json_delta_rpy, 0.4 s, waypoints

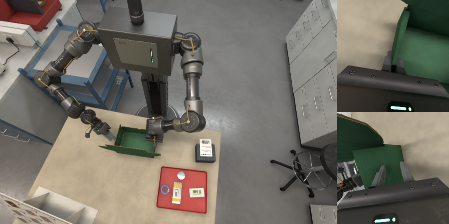R 483 -144 955, 33 62 -71, 2 -76 -65, 40. L 452 131 897, 24 1 -97, 4 -100 0, 9. Base. Camera 755 279 2036, -44 -8 -89, -19 98 0

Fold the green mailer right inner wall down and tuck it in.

{"right": {"position": {"x": 0.0, "y": 18.0, "z": 3.1}, "rotation": {"roll": -0.3, "pitch": 0.0, "yaw": 0.0}}, "left": {"position": {"x": -0.3, "y": 0.3, "z": -3.1}, "rotation": {"roll": -0.1, "pitch": -0.2, "yaw": -0.2}, "grip": 0.00}, "base": {"forward": 0.4, "left": 0.0, "turn_left": -0.1}}
